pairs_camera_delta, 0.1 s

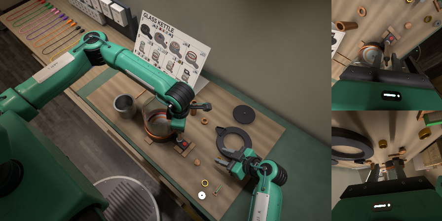R 223 180 841, -54 -9 84, -66 67 -35, 43. L 54 63 819, 6 50 86, -18 86 -49, 28. Base. Camera 916, -6 -51 -86

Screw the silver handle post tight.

R: position x=+0 y=+0 z=+0 | L: position x=+0 y=+0 z=+0 rotation rx=-0.2 ry=-1.9 rz=-3.0 | base forward=+0 left=+0 turn_left=+0.0
